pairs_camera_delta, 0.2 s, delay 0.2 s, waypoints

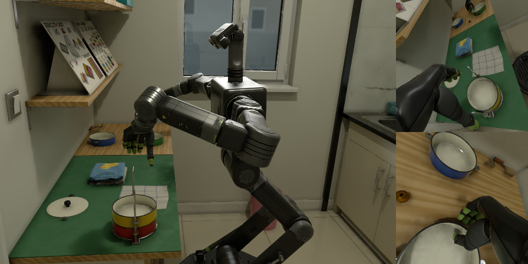R -352 20 2055, 15 97 21, -94 7 35, 29, tips 15 25 124, 21 70 125, 4 69 125, -13 70 122, -27 71 110. L -170 75 1061, -3 95 31, 48 29 -83, 96, tips 15 12 123, 21 -106 124, 4 -106 125, -13 -107 122, -28 -104 102. Base. Camera 700, 3 -95 -31

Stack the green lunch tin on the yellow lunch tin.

R: position x=+0 y=+3 z=+0 rotation rx=+0.1 ry=+0.4 rz=+0.2 grip=-6 thumb thumb_x=+0 thumb_y=+5 thumb_z=+0 index index_x=+0 index_y=-5 index_z=+0 middle middle_x=+0 middle_y=-5 middle_z=+0 ring ring_x=+0 ring_y=-5 ring_z=+0 little little_x=+0 little_y=-4 little_z=-1 | L: position x=+0 y=+0 z=+0 rotation rx=-0.1 ry=-0.2 rz=+0.0 | base forward=+0 left=-1 turn_left=+0.0
